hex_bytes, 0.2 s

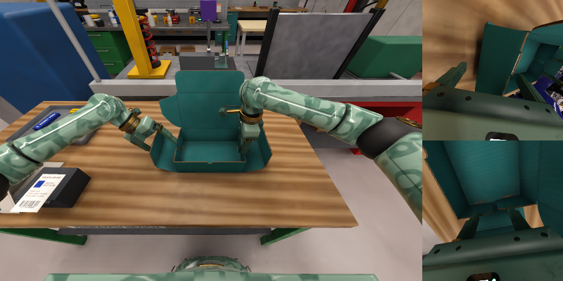R 121 408 352, 0 100 1, -1 -1 100, 64. L -188 422 352, 57 82 0, 82 -57 0, 110. Base. Head 0 48. Camera 496, 0 75 67, 100 0 0

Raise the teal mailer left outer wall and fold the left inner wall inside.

8008008008008008006AD80483984E76680F7EC00F800800800800800
